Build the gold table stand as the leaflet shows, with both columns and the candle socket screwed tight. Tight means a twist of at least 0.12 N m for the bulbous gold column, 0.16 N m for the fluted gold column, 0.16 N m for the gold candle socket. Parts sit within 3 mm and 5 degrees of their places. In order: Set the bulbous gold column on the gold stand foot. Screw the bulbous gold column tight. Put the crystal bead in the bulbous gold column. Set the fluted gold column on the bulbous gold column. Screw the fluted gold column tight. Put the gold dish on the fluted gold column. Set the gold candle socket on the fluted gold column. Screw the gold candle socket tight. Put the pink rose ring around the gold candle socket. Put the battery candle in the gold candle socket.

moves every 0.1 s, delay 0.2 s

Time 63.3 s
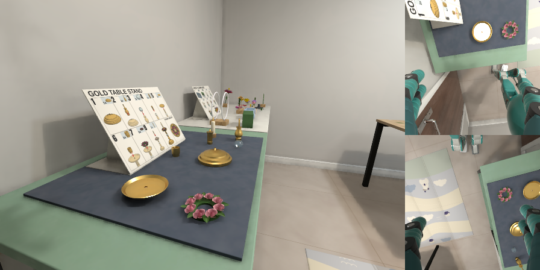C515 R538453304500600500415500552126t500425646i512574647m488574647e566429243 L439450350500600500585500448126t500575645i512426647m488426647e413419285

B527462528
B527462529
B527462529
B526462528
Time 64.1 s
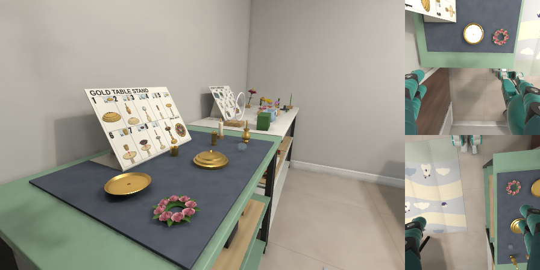C515 R538453304500600500415500552126t500425646i512574647m488574647e563429243 L439450350500600500585500448126t500575645i512426647m488426647e411419286

B521469523
R500500500 B519472521
B517475519
B515477517
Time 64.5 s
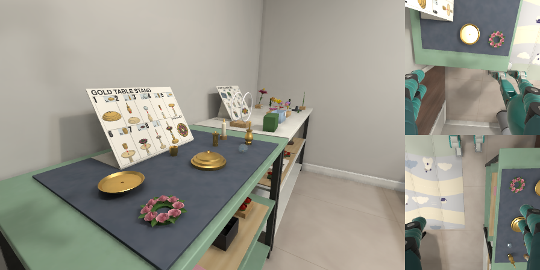C515 R538453304500600500415500552126t500425646i512574647m488574647e564429243 L439450350500600500585500448126t500575645i512426647m488426647e411419286

B513480514
B512483512
B510487510
B507490508
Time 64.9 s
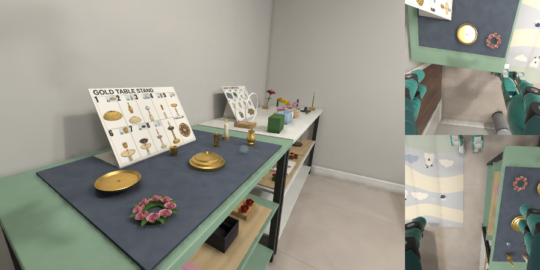C515 R538453304500600500415500552126t500425646i512574647m488574647e565429243 L439450350500600500585500448126t500575645i512426647m488426647e412419285

B504494505
hold
hold
hold
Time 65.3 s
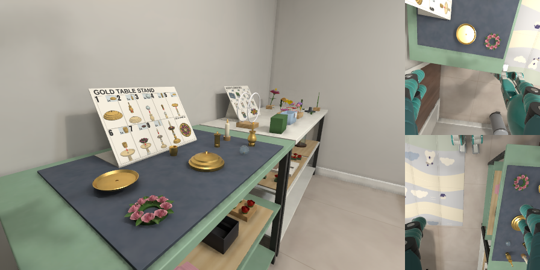C515 R538453304500600500415500552126t500425646i512574647m488574647e565429243 L439450350500600500585501448126t500575645i512426647m488426647e413419285

hold
hold
hold
hold
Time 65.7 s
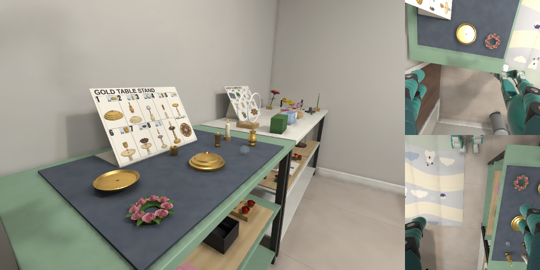C515 R537453304500600500415500552126t500425646i512574647m488574647e566429243 L439450350500600500585500448126t500575645i512426647m488426647e413419285

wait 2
B502498502
B505496504
B508494506
B511491508
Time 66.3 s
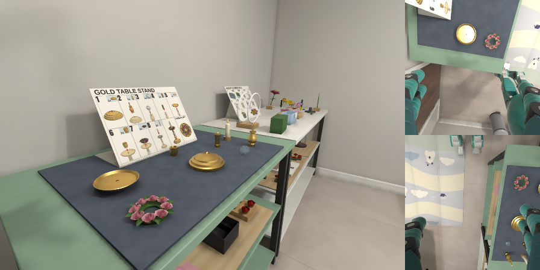C515 R537453304500600500415500552126t500425646i512574647m488574647e566429243 L439450350500600500585500448126t500575645i512426647m488426647e413419285

B514488510
B517486512
B520485514
B523483516
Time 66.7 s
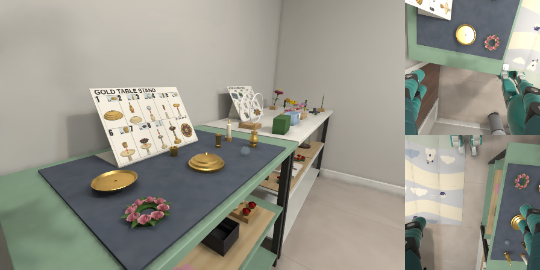C515 R537453304500600500415500552126t500425646i512574647m488574647e566429243 L439450350500600500585500448126t500575645i512426647m488426647e413419285

B525480518
B528478521
B530476523
B532474524
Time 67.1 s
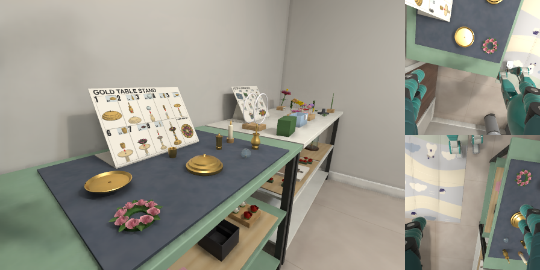C515 R537453304500600500415500552126t500425646i512574647m488574647e567429244 L439450350500600500585500448126t500575645i512426647m488426647e414419285

B534473525
B537471526
B540470528
B542468530
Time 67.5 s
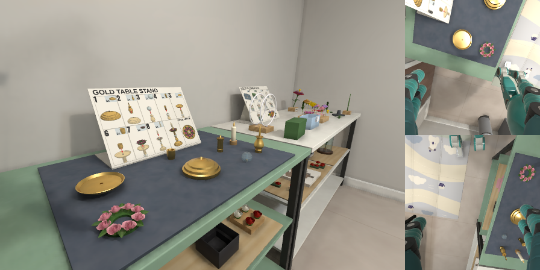C515 R538453304500600500415500552126t500425646i512574647m488574647e568429245 L439450350500600500585500448126t500575645i512426647m488426647e414419285

B543467532
B544466532
B546465533
B548463534
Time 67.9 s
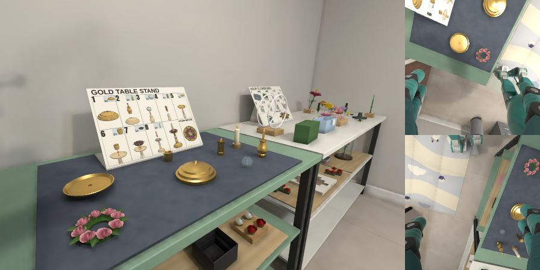C515 R537453304500600500415500552126t500425646i512574647m488574647e568429245 L439450350500600500585500448126t500575645i512426647m488426647e415419285

B548463535
B549463535
B550462536
B550461537
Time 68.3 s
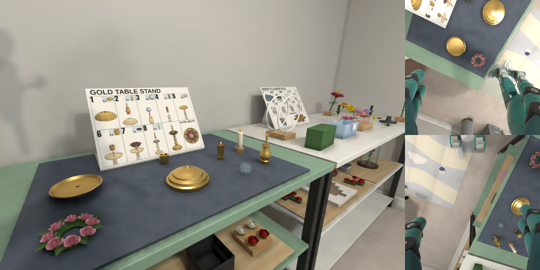C515 R538453304500600500415500552126t500425646i512574647m488574647e565429243 L439450350500600500585500448126t500575645i512426647m488426647e413419285

B551461537
B552460537
B551461537
B551461537
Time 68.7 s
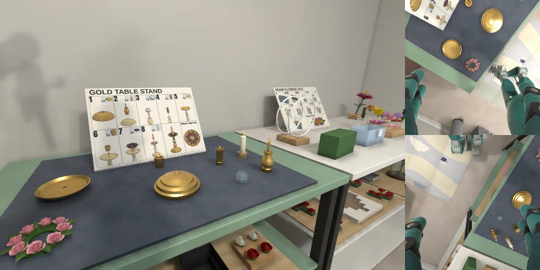C515 R537453304500600500415500552126t500425646i512574647m488574647e566429243 L439450350500600500585500448126t500575645i512426647m488426647e413419285

B551461536
B550462536
B549462536
B548463535
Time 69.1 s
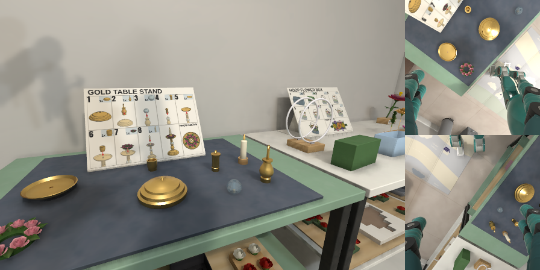C515 R537453304500600500415500552126t500425646i512574647m488574647e566429243 L439450350500600500585500448126t500575645i512426647m488426647e413419285

B548463534
B547464534
B544466532
B543467531
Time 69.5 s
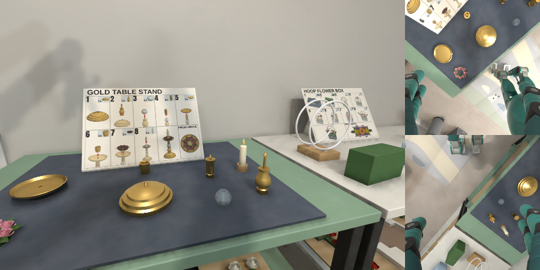C515 R537453303500600500415500552126t500425646i512574647m488574647e566429243 L439450350500600500585500448126t500575645i512426647m488426647e413419285

B542468530
B540469529
B538470528
B535473526
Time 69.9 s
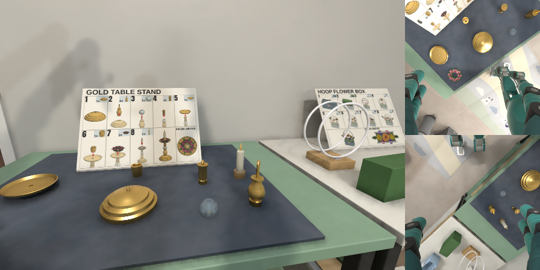C515 R537453304500600500415500552126t500425646i512574647m488574647e565429243 L439450350500600500585500448126t500575645i512426647m488426647e413419285

B533474524
B530476522
B528478520
B525480518
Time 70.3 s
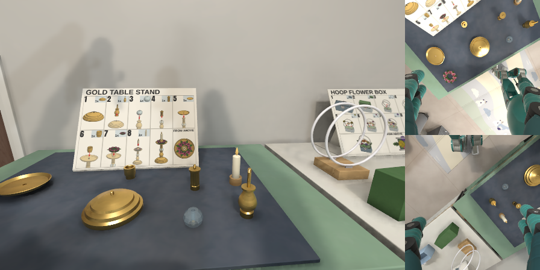C515 R538453304500600500415500552126t500425646i512574647m488574647e565429243 L439450350500600500585500448126t500575645i512426647m488426647e413419285

B523482517
B520484515
B518486513
B515488511
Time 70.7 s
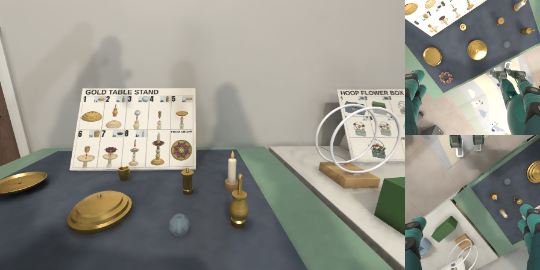C515 R538453304500600500415500552126t500425646i512574647m488574647e567429244 L439450350500600500585500448126t500575645i512426647m488426647e414419285

B512491509
B508493506
B505495504
hold
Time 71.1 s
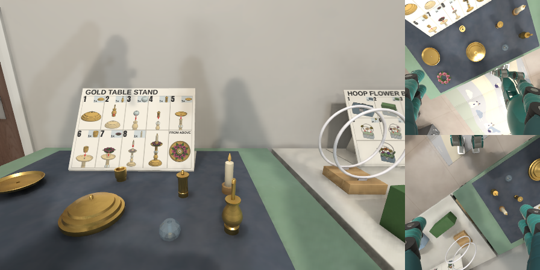C515 R538453304500600500415500552126t500425646i512574647m488574647e565429243 L439450350500600500585500448126t500575645i512426647m488426647e413419285

hold
hold
hold
hold
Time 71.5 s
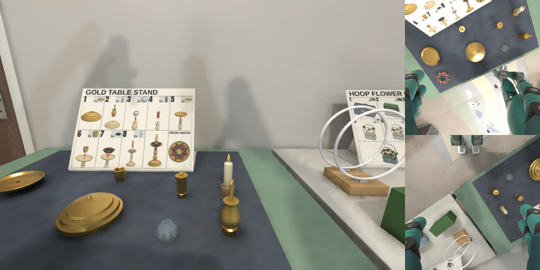C515 R538453304500600500415500552126t500425646i512574647m488574647e565429243 L439450350500600500585500448126t500575645i512426647m488426647e413419285

hold
hold
L499499500
L497498499
